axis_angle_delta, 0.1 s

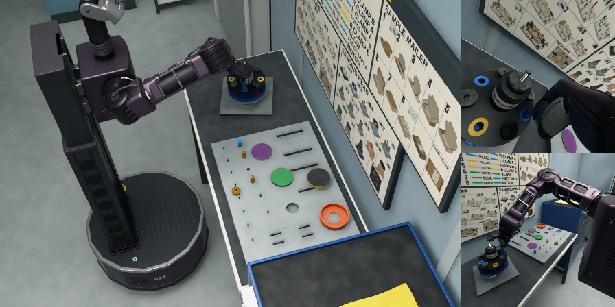R 492 28 138, 2 0 -100, 93 -35 1, 0, tips 18 37 67, 15 40 104, 5 36 62, -9 34 56, -19 33 50. Base. Camera 131 -1399 1577, 12 61 -78, 96 -28 -7

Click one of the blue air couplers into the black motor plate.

position: -0.2 0.0 -0.9; rotation: -0.25 0.96 0.15 0.9; thumb: 0.0 0.0 0.0; index: -0.1 0.6 0.1; middle: 0.0 0.0 0.0; ring: 0.0 0.0 0.0; little: 0.0 0.0 0.0
